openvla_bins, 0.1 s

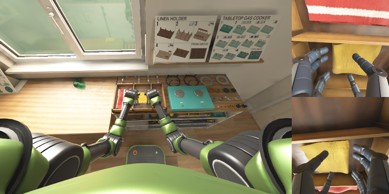R 16 33 951, -14 50 85, 3 86 -50, 61, tips 0 -39 146, 12 39 147, -12 38 146. L -78 34 947, 14 50 85, 0 -86 51, 61, tips 0 39 146, 12 -38 147, -12 -39 146. Base. Head 0 58. Camera 1651, 0 -53 -85

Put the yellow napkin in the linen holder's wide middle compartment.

128 128 128 127 128 127 122 128 128 128 128 128 128 128 128 128 128 128 128 128 128 128 122 128 128 128 128 128 128 128 128 128 128 128 128 128 128
